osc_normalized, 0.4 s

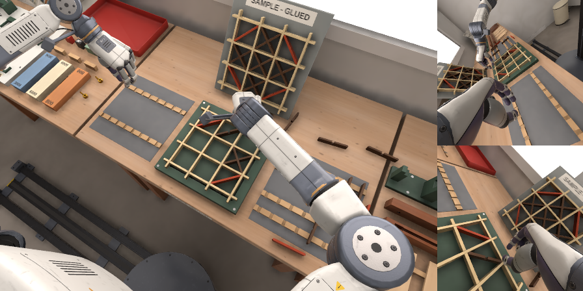R 640 2 69, 6 5 -100, 84 53 8, 5, tips 15 32 124, 16 61 125, 6 43 73, -10 40 66, -22 39 59. L 550 348 139, 0 0 -100, -2 100 0, 17, tips 15 -31 124, 24 -62 125, 6 -62 125, -10 -40 66, -21 -39 59. Camera 262 -196 740, 36 27 -89, 52 -85 -5

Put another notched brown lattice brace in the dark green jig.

[0.185, -0.551, 0.002, -0.011, 0.005, -0.257, 0.90, 0.000, 0.000, 0.000, 0.000, 0.000, 0.000, 0.000, 0.000, 0.000, 0.000, 0.000, 0.000, 0.000, 0.000, 0.000, 0.000, 0.000, 0.000, 0.000, 0.000, 0.000, 0.66, 0.000, 0.000, 0.000, 0.000, 0.000, 0.000, 0.000, 0.000, 0.000, 0.000, 0.000, 0.000, 0.000, 0.000, 0.000]
